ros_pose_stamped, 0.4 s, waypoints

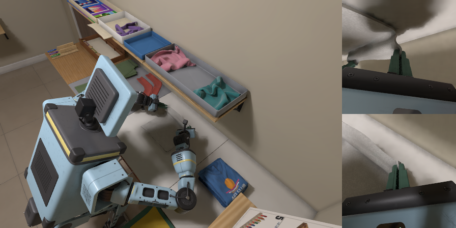R 667 -159 827, 75 42 -51, 63 -69 35, 3. L 666 86 825, 75 -41 -51, 62 70 35, 3. Base. Camera 66 -647 1831, 44 49 -75, 77 -64 3
right_pose: {position: {x: 0.6674, y: -0.1589, z: 0.8266}, orientation: {x: -0.777, y: -0.391, z: -0.492, w: 0.022}}
right_gripper: {position: 0.0028}
left_pose: {position: {x: 0.6662, y: 0.0860, z: 0.8254}, orientation: {x: 0.388, y: 0.778, z: -0.020, w: 0.494}}
left_gripper: {position: 0.0031}
base: {forward: 0.0000, left: 0.0000, turn_left: 0.000}

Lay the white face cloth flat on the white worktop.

right_pose: {position: {x: 0.6349, y: -0.1620, z: 0.8091}, orientation: {x: -0.765, y: -0.412, z: -0.496, w: 0.009}}
right_gripper: {position: 0.0000}
left_pose: {position: {x: 0.6343, y: 0.0887, z: 0.8080}, orientation: {x: 0.388, y: 0.778, z: -0.017, w: 0.493}}
left_gripper: {position: 0.0044}
base: {forward: -0.0002, left: 0.0001, turn_left: 0.000}
